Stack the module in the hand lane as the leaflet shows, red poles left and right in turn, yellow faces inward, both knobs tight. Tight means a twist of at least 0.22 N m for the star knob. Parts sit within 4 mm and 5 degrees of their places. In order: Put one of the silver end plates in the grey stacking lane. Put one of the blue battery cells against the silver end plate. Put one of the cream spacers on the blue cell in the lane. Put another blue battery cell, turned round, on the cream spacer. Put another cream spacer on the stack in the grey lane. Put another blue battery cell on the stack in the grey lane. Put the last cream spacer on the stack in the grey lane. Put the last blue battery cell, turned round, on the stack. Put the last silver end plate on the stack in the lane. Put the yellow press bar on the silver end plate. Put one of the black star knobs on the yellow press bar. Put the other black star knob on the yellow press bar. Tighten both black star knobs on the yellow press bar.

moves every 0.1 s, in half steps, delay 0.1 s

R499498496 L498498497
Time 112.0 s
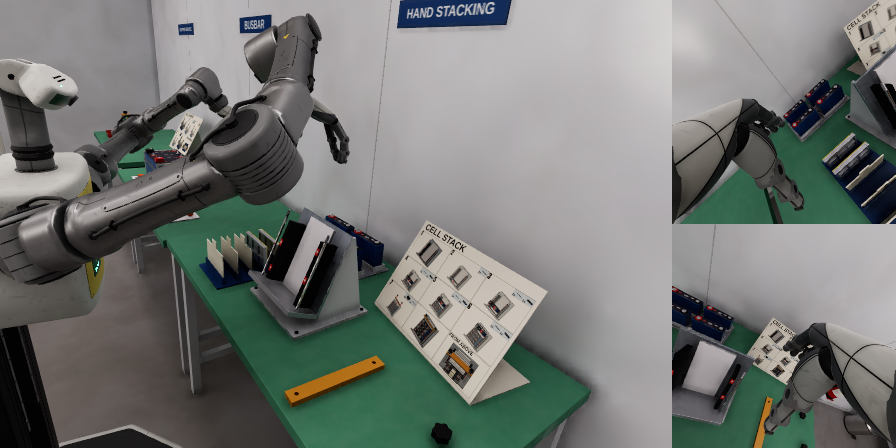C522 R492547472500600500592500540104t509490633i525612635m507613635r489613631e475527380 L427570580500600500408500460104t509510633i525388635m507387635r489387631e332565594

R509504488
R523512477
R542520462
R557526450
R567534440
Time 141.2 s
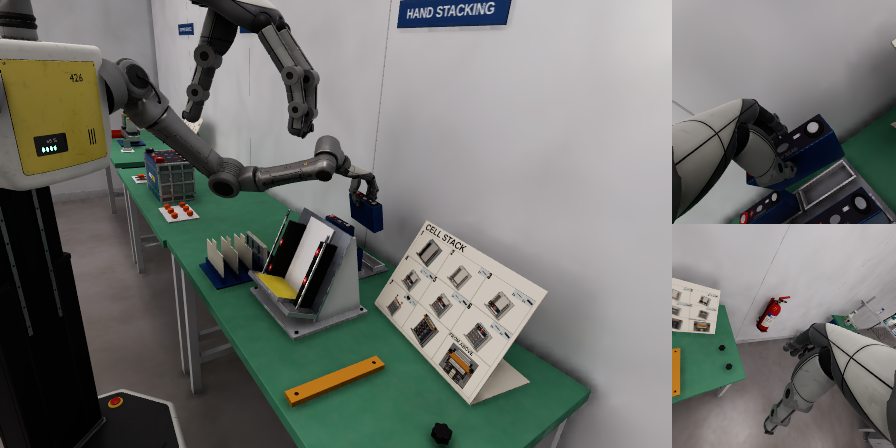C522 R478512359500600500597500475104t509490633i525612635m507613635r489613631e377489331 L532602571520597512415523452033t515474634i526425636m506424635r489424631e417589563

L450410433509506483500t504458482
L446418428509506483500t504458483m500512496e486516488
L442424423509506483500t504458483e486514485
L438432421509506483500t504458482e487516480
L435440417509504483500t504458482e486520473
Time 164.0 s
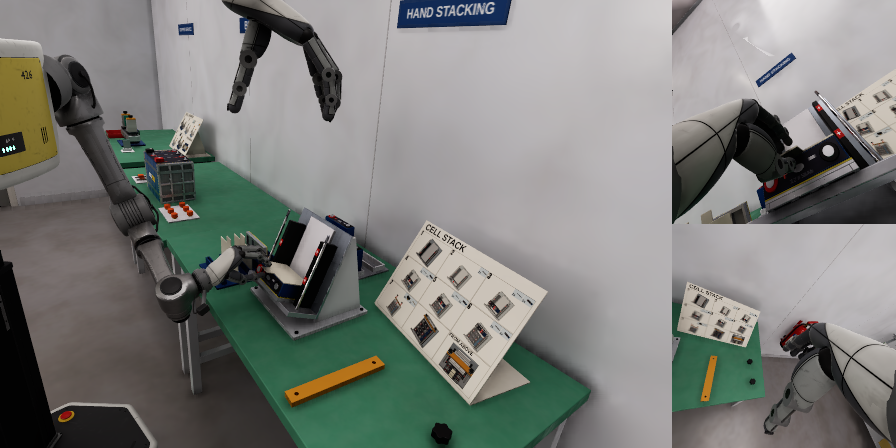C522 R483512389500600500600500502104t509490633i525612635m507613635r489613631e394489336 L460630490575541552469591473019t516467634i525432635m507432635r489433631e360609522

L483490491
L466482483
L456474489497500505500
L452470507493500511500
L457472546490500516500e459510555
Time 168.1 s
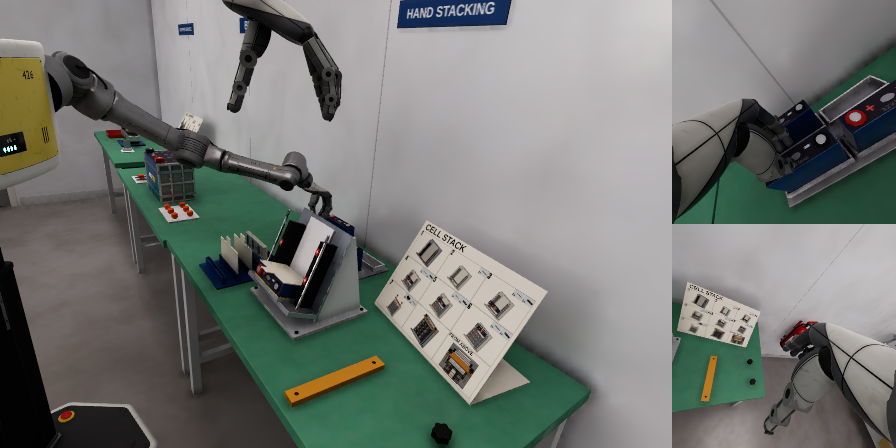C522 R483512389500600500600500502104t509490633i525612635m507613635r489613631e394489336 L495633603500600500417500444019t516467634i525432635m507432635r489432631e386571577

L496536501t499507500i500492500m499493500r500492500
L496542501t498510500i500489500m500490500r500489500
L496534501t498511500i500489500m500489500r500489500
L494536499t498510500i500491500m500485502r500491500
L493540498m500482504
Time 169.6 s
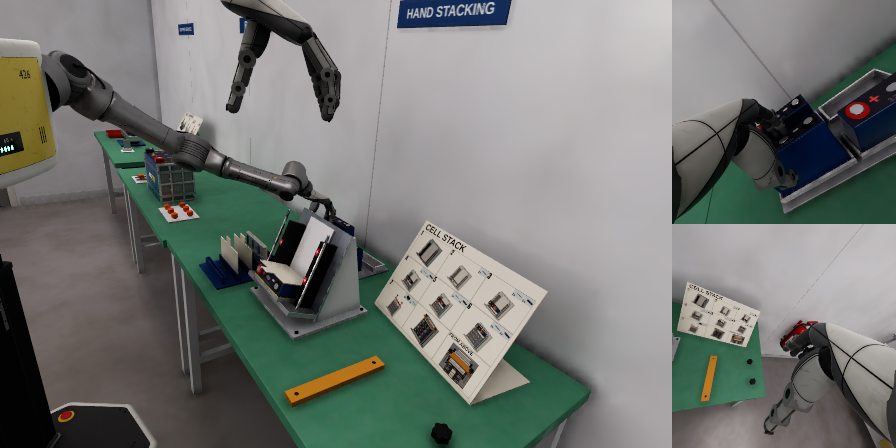C522 R483512388500600500600500502104t509490633i525612635m507613635r489613631e395489336 L497640603503600503417504444063t513483634i525409635m508398639r488413630e389573571

Li500511500m499515497
Li500512500m499515497r501502502
Li500512500m499515497
Li499513500m499516497
Li499513500m499515498
Li499513500m500516498
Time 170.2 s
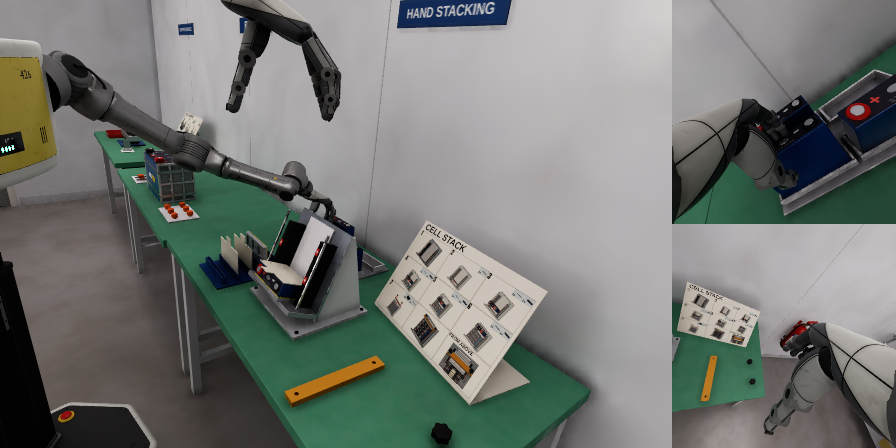C522 R483512389500600500600500502104t509490633i525612635m507613635r489613631e394489336 L497640604504600503417505444057t513483634i525412635m507409635r489415631e389573572

Lm500516498
L483526495i500512499m500516498
L483516495i500511499m500516498
L485508497
L486502498i500502500r500499499
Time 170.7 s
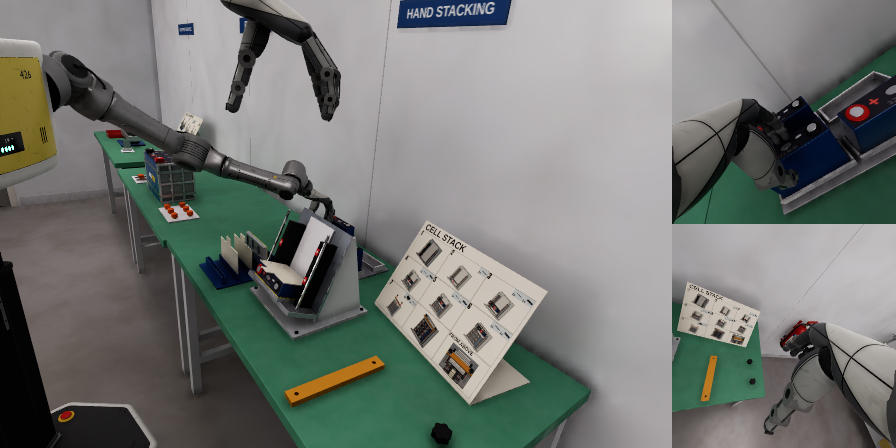C522 R483512388500600500600500502104t509490633i525612635m507613635r489613631e394489336 L497639603504600502417504444046t513483634i524423635m506420634r489416632e388573572

L485498497i501494502m500500501
L482496494i501491502m500495502
L480494490i500492501m500493502
L479494489i500493500m500494501
L479496489i500495500m500495501
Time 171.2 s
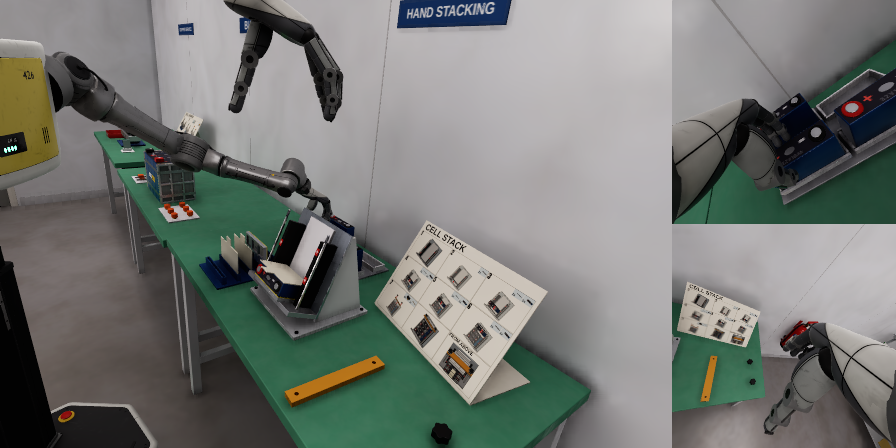C522 R483512389500600500600500502104t509490633i525612635m507613635r489613631e394489336 L494638602501600500417501444046t513483634i525420636m506421635r489415631e385574575

L480496490i500497500
L483494491
L487492493m500504499e498496507
L492486496i500502500m500506499
L498482501m500507498
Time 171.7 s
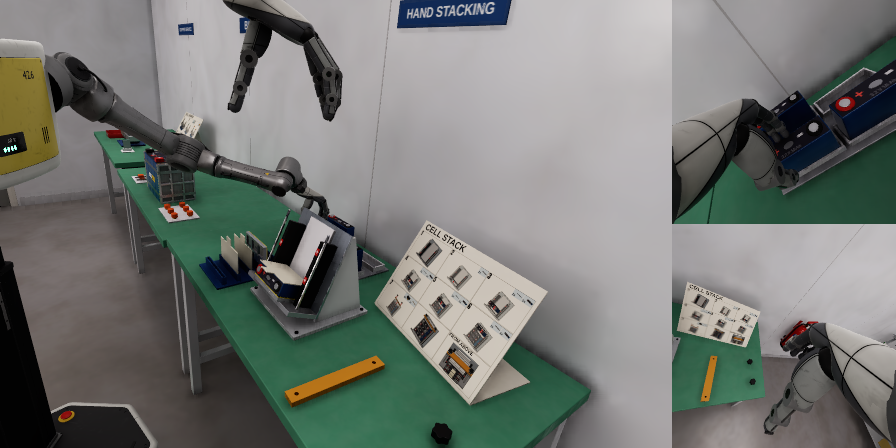C522 R483512389500600500600500502104t509490633i525612635m507613635r489613631e394489336 L490637599500600500417500444055t513483634i525414636m506411636r489415631e380575578

L509478505m500505499
L517480509m500499500
L520486512
L517492512
L510496510
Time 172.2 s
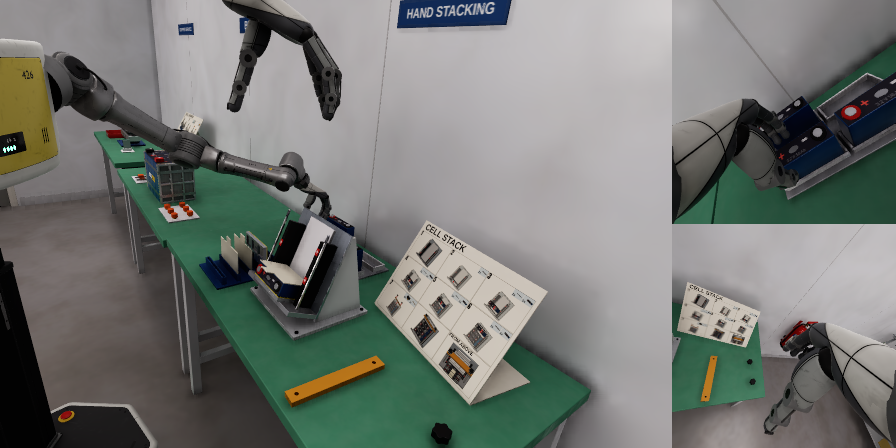C522 R483511389500600500600500502104t509490633i525612635m507613635r489613631e394489336 L493633601500600500417500444051t513483634i525415636m507416635r489415631e384572578

L504498505
hold
hold
hold
hold
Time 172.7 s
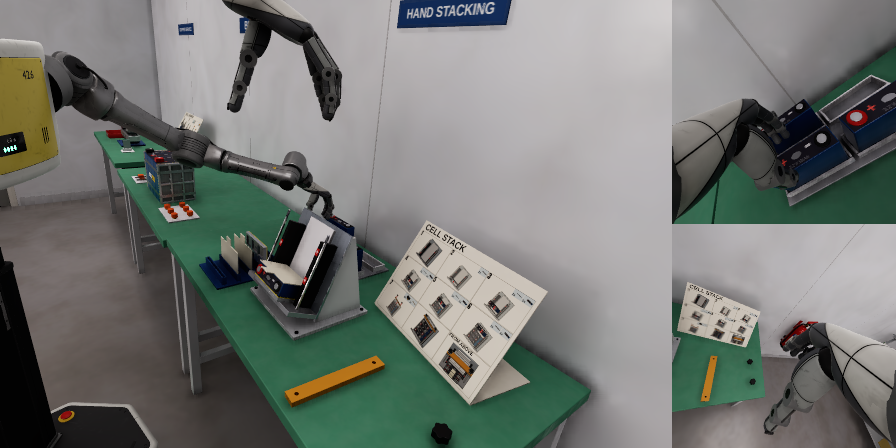C522 R483511389500600500600500502104t509490633i525612635m507613635r489613631e394489336 L495633603500600500417500444052t513483634i525415636m507416635r489415631e386571577

L497520500
L500538500
L499544498
L497534500
L497528500
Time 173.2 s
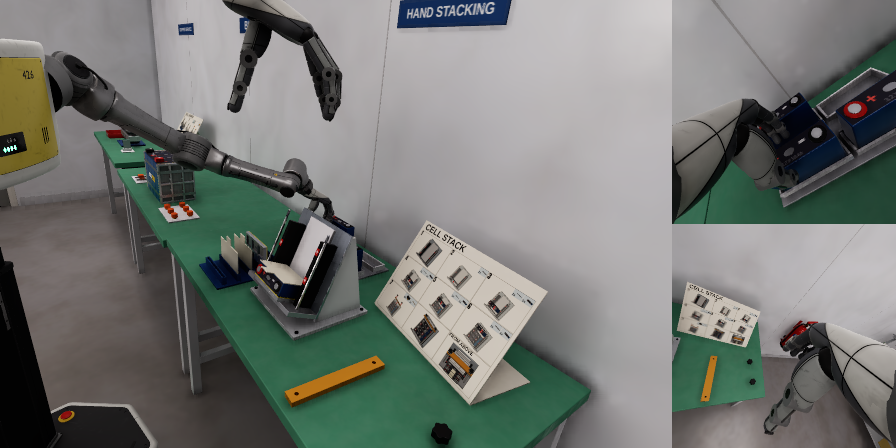C522 R483512389500600500600500502104t509490633i525612635m507613635r489613631e394489336 L496640603500600500417500444052t513483634i525416636m507416635r489415631e388572574

L497522500
L496512498
hold
hold
hold
hold
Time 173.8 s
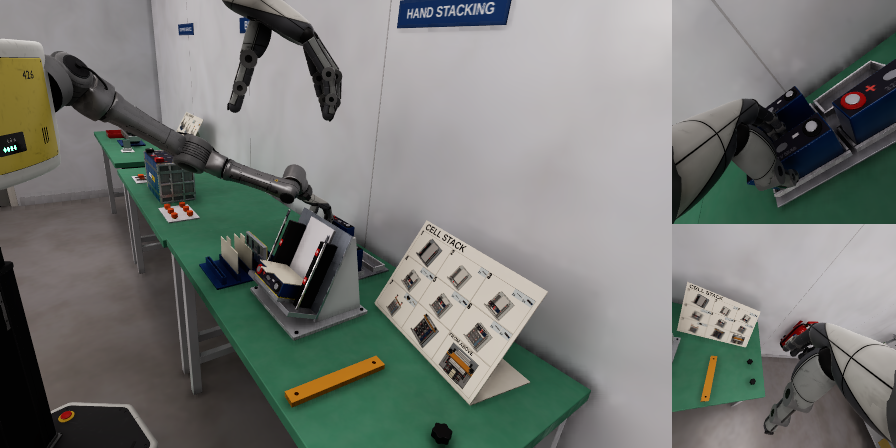C522 R483512389500600500600500502104t509490633i525612635m507613635r489613631e394489336 L496645603500600500417500444052t513483634i525416636m507416635r489415631e389573571

hold
hold
L496496501
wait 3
Lt501497500i500504500m500503500r500503500
Lt501495500i500506500m500505500r500505500
Lm500505500
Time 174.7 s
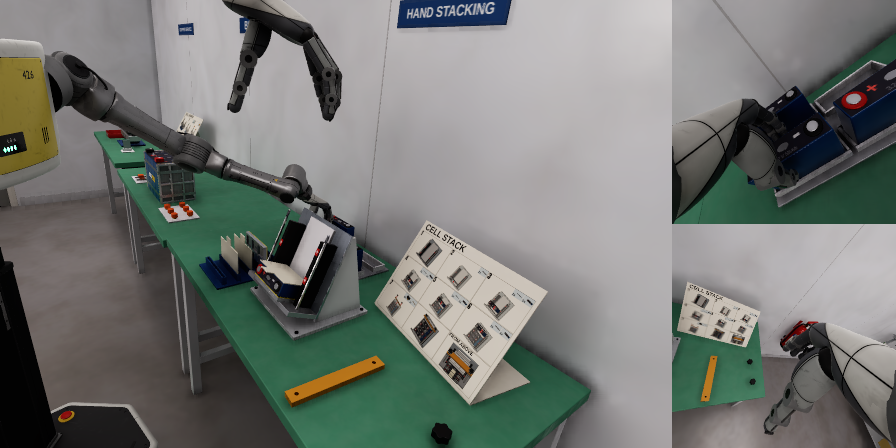C522 R483512389500600500600500502104t509490633i525612635m507613635r489613631e394489336 L495644603500600500417500444049t513482634i525418636m507417635r489416631e389573571

Lt501496500i500506500m500505500r500505500
Lt501496500i500506500m500505500r500505500
Li500503500m500505500r500505500
Lt501496500i500500499m500499500r500505500
Lt500501500i500503499m500501500r499500500
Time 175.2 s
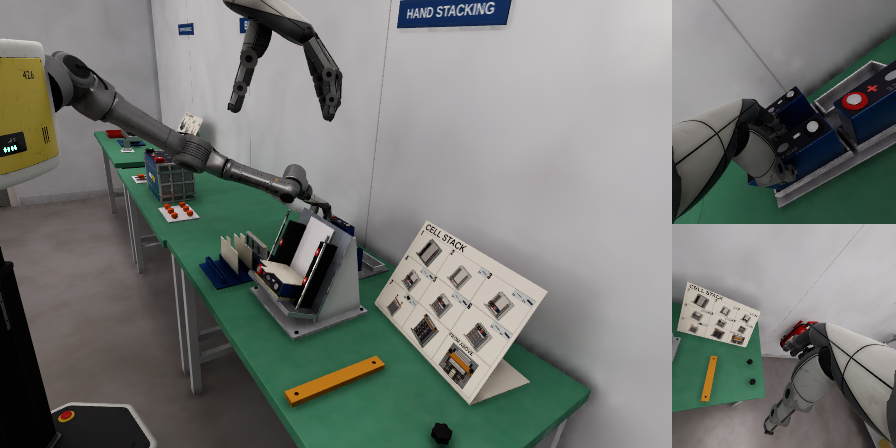C522 R483512389500600500600500502104t509490633i525612635m507613635r489613631e394489336 L496644603500600500417500444037t514476634i525423636m507422636r489424632e389573571

L495498497t501485496i499512497m500505498r500502499
Lt503469491i498521495m500511497r500505499
Lt505458483i497527491m500514495r500507498
Lt504460484
Lt504459483i497527491
Lt504460483r500506499
Lt504460483m499514495
Lt504460484
L496488498t504460484
L496472498t504460484
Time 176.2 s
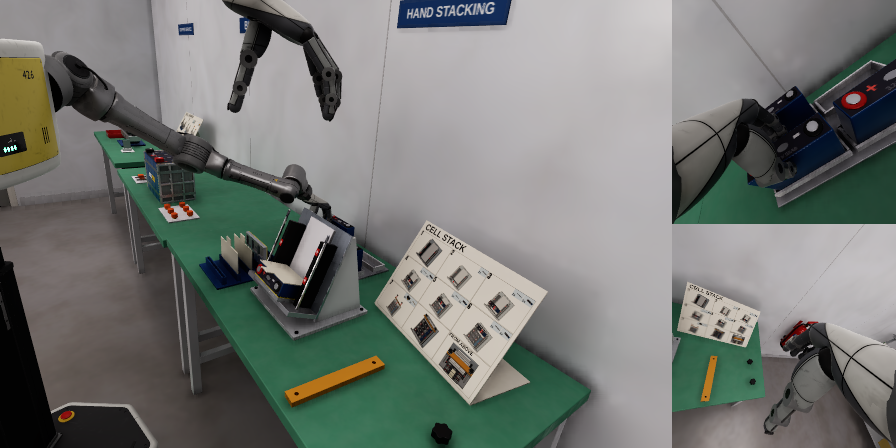C522 R483512389500600500600500502104t509490633i525612635m507613635r489613631e394489336 L495644603500600500417500444033t515473634i524425635m507424635r489424631e389573571

L497454500t504460483m500513496r500507498
L499436498500504497500t504459483
L495410497499514498500t504459483
L494394492498526501500t504459483r500506499e490458549
L494380489498534504500t504459483e494446551
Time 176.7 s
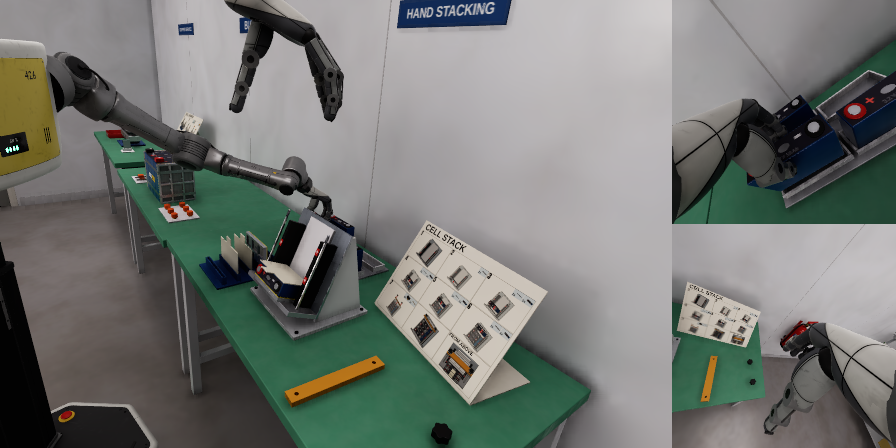C522 R484512389500600500600500502104t509490633i525612635m507613635r489613631e394489335 L495635603500600500415500447033t515474634i524425636m507425635r488425631e385572577

L492382483498538504500t504459483e497444545
L493382478497540505500t504459483e501440540
L489386473497540505500t504459483e503440536
L486390465497540505500t504459483e505444529
L482396461498540507500t504459483e506448521
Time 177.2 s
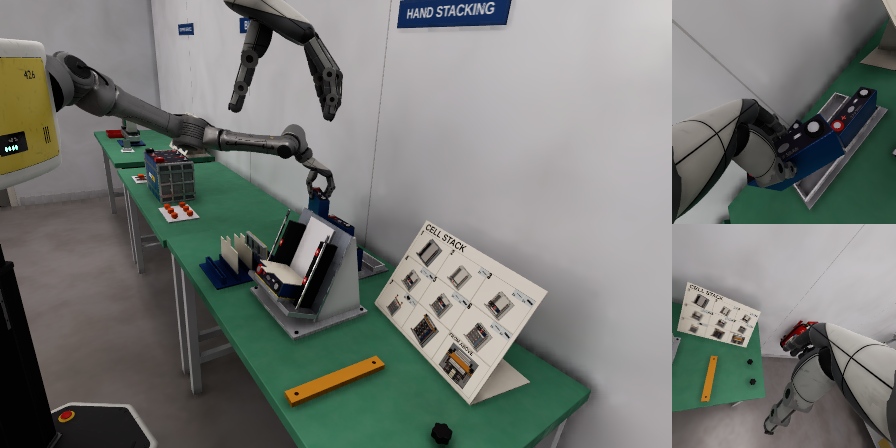C522 R484512389500600500600500502104t509490633i525612635m507613635r489613631e394489336 L493607598496600499402496480033t515474634i524425636m507425635r488425631e381557592

L480400455498542507500t504459483e512450516
L480406452498542507500t503459483e513452510
L479412448499540506500t503459483e516454508
L478416443501540507500t503459483
L473424440500540510500t503459483
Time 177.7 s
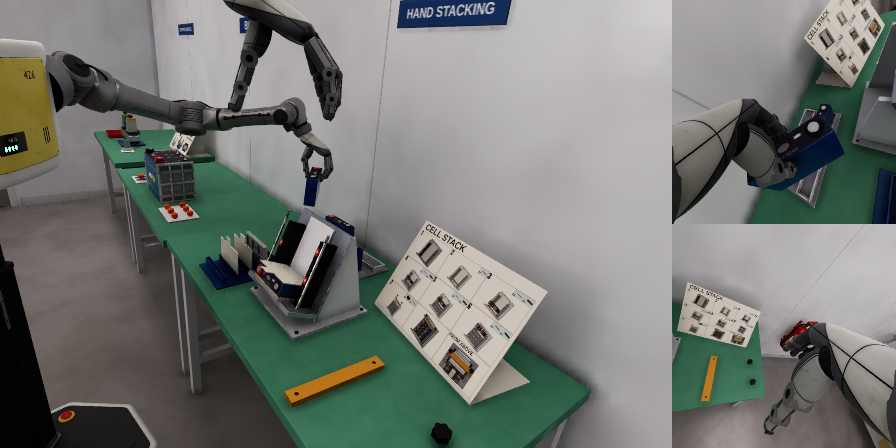C522 R483511389500600500600500502104t509490633i525612635m507613635r489613631e394489336 L489588588491600501401491512033t515474634i524425636m507425635r488425631e381548596

L472430435500540510500t503459483
L473436433502540509500t503459483
L473440430502540509500t503459483
L472446428502540509500t503459483
L469454425503540508500t503459483
